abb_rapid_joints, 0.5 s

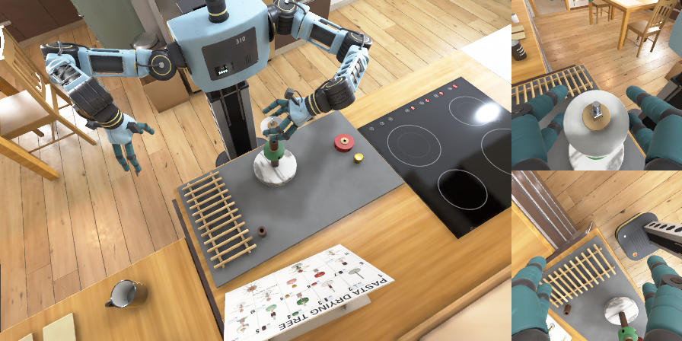R joints 37 115 -16 120 119 -100 -126, 315 -407 312, -1 1 -100, -84 55 1, 112, tips 19 -66 131, 19 66 131, -19 66 131, -19 -66 131. L joints 77 35 -66 91 -49 78 -152, 422 -14 293, -39 -76 -52, -89 46 -1, 66, tips 19 41 131, 19 -41 131, -19 -43 131, -19 43 131. Torso joints 780. Base. Camera 886 -229 939, -46 14 -88, 44 89 -9
T_ROB_R: MoveAbsJ [37.4,114.6,-16.4,119.6,119.3,-99.9,-126.1], vmax, fine, tool0;
T_ROB_R: g_MoveTo 111.7;
T_ROB_R: Set_thumb [18.6,-65.9,131.1];
T_ROB_R: Set_index [18.6,65.8,131.2];
T_ROB_R: Set_middle [-18.6,65.7,131.2];
T_ROB_R: Set_ring [-18.6,-65.8,131.2];
T_ROB_L: MoveAbsJ [77.0,34.7,-65.7,91.4,-48.9,78.1,-152.3], vmax, fine, tool0;
T_ROB_L: g_MoveTo 65.9;
T_ROB_L: Set_thumb [18.6,41.0,130.9];
T_ROB_L: Set_index [18.6,-41.1,131.3];
T_ROB_L: Set_middle [-18.6,-42.9,131.0];
T_ROB_L: Set_ring [-18.6,42.6,131.0];
Set_torso [780.4];
Set_base [0.0,0.0,0.0];

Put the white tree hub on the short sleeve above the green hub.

T_ROB_R: MoveAbsJ [37.5,114.6,-16.4,119.6,119.3,-99.9,-126.1], vmax, fine, tool0;
T_ROB_R: Set_index [18.6,65.7,131.2];
T_ROB_R: Set_ring [-18.6,-65.7,131.2];
T_ROB_L: MoveAbsJ [70.5,35.7,-67.7,92.3,-52.5,74.9,-157.4], vmax, fine, tool0;
T_ROB_L: g_MoveTo 78.3;
T_ROB_L: Set_thumb [18.6,52.0,130.9];
T_ROB_L: Set_index [18.6,-52.1,131.3];
T_ROB_L: Set_middle [-18.6,-22.9,131.0];
T_ROB_L: Set_ring [-18.6,23.6,131.1];
Set_base [-0.1,0.1,0.0];
